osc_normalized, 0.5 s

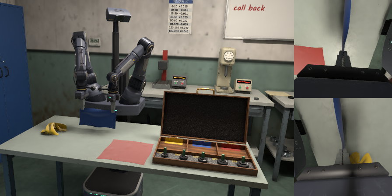R 368 -111 152, -1 0 -100, 100 -2 -1, 2. L 371 110 151, -1 0 -100, -100 2 1, 2. Base. Camera 1871 603 636, -96 -17 -24, -18 98 3

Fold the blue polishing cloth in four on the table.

[0.135, 0.000, -0.187, 0.005, 0.136, 0.000, 1.00, 0.142, -0.004, -0.196, -0.002, 0.134, -0.001, 1.00, 0.000, 0.000, 0.000]
